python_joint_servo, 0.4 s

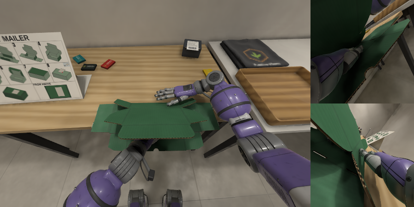R joints 60 23 -21 72 84 -83 -76, 515 -98 766, -2 32 -95, 4 95 31, 33, tips 62 100 76, 27 143 97, 4 153 102, -18 145 98. L joints 11 21 -38 126 -16 -45 23, 354 3 735, 31 -15 -94, -84 43 -35, 30, tips 56 -104 74, 27 -144 97, 5 -153 102, -17 -145 97. Torso joints 392. Base. Head 0 55. Camera 170 0 1261, 57 0 -82, 0 -100 0
right.servo_j([1.040, 0.397, -0.372, 1.261, 1.464, -1.447, -1.334])
right.gripper.move(0.033)
right.move_thumb(0.062, 0.100, 0.076)
right.move_index(0.027, 0.143, 0.097)
right.move_middle(0.004, 0.153, 0.102)
right.move_ring(-0.018, 0.145, 0.098)
left.servo_j([0.192, 0.363, -0.666, 2.203, -0.274, -0.781, 0.403])
left.gripper.move(0.030)
left.move_thumb(0.056, -0.104, 0.074)
left.move_index(0.027, -0.144, 0.097)
left.move_middle(0.005, -0.153, 0.102)
left.move_ring(-0.017, -0.145, 0.097)
torso.move(0.392)
base.move(0.000, 0.000, 0.000)
head.move(0.000, 0.959)

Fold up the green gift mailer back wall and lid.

right.servo_j([1.248, 0.365, -0.444, 1.109, 1.375, -1.506, -1.328])
right.gripper.move(0.046)
right.move_thumb(0.078, 0.087, 0.078)
left.servo_j([0.217, 0.357, -0.671, 2.188, -0.238, -0.844, 0.394])
left.gripper.move(0.015)
left.move_index(0.027, -0.142, 0.098)
left.move_middle(0.003, -0.137, 0.117)
left.move_ring(-0.017, -0.144, 0.099)
head.move(0.003, 0.957)
